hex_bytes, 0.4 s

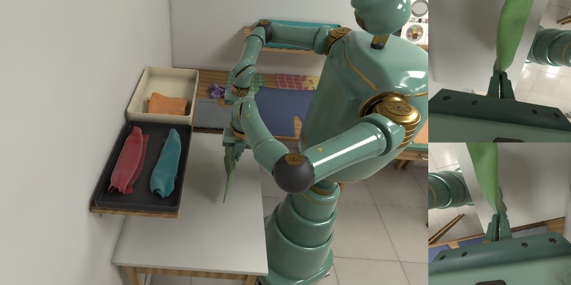R 127 745 962, -6 100 -7, -100 -6 5, 5. L 116 744 735, -5 100 7, 100 5 -5, 5. Base. Camera 1028, 4 68 73, 100 -5 0

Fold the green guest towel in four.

8007FE7E8800800800F5F8058067E3800800800F64800800800
